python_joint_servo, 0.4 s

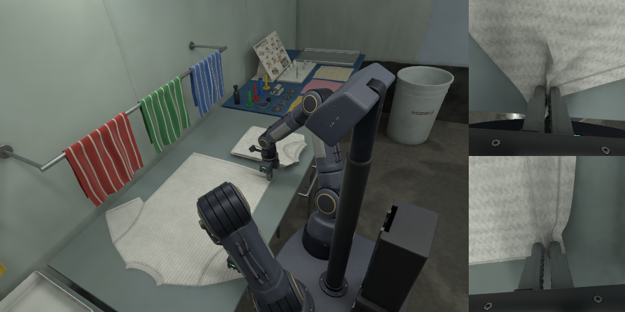R joints 12 25 -7 108 -24 43 -9, 414 -342 834, 0 0 -100, 13 -99 0, 7. L joints -38 21 -10 141 -28 30 61, 250 111 835, 0 0 -100, 12 -99 0, 4. Torso joints 455. Base. Camera -131 515 1772, 52 -59 -61, -80 -59 -11
right.servo_j([0.213, 0.430, -0.126, 1.885, -0.414, 0.755, -0.158])
right.gripper.move(0.007)
left.servo_j([-0.657, 0.372, -0.181, 2.469, -0.494, 0.525, 1.063])
left.gripper.move(0.004)
torso.move(0.455)
base.move(0.000, 0.000, 0.000)

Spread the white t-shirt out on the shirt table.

right.servo_j([0.208, 0.421, -0.123, 1.876, -0.409, 0.779, -0.161])
right.gripper.move(0.008)
left.servo_j([-0.658, 0.337, -0.170, 2.463, -0.476, 0.568, 1.048])
left.gripper.move(0.000)
